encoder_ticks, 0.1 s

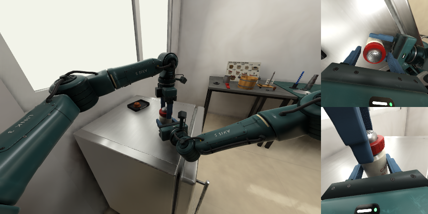R joints 105 12 -124 109 -4 -61 -56, 545 77 903, 86 49 -14, 50 -87 0, 60. L joints 104 16 -86 67 -80 102 -11, 537 72 959, -1 0 -100, -89 -45 1, 74. Torso joints 252. Base. Camera 119 17 1208, 87 17 -47, 19 -98 0
3246,2181,634,3284,2001,1350,1414,60,3230,2225,1068,2807,1135,3214,1928,74,252,0,0,2048

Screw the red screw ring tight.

3246,2181,634,3285,2001,1350,1413,50,3237,2226,1056,2808,1146,3205,2260,74,252,0,0,2048
